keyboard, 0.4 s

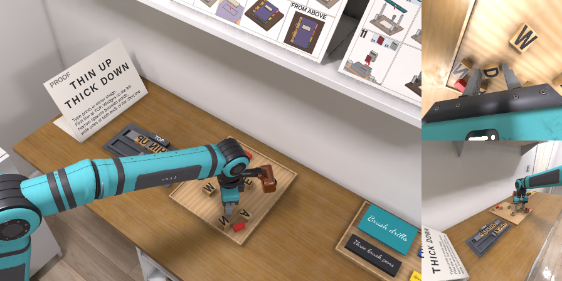R 57 1108 727, 0 100 0, -10 0 100, 46. Base. Camera 1137, 0 75 67, 100 -1 0

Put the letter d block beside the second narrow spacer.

> r1 x10
